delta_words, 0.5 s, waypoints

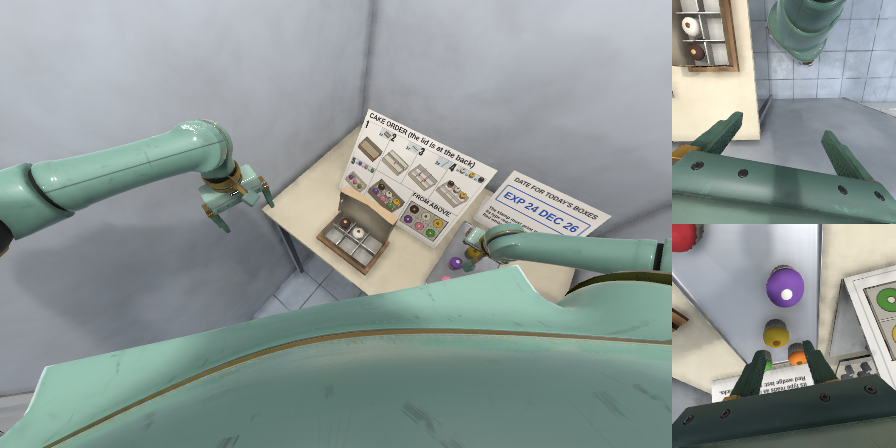R 442 651 277, 27 90 34, -78 0 63, 52. L -216 474 289, 3 100 -4, -80 0 -60, 110. Base. Camera 720, 0 87 48, 100 0 0

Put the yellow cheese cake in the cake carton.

R right 13 down 2 tipaway 0 L right 0 open 1 B500500500
